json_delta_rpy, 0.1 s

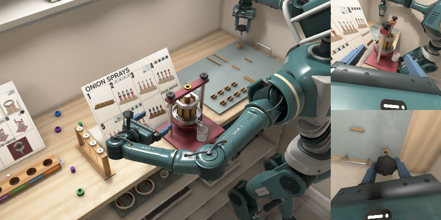R 636 -338 133, 0 0 -100, 92 38 0, 49. L 323 500 203, 25 -95 -21, -97 -25 0, 109. Base. Camera -402 1025 1057, 58 -46 -67, -64 -77 -3

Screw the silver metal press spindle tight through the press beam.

{"right": {"position": {"x": 0.1, "y": 0.1, "z": 4.7}, "grip": 0.40}}
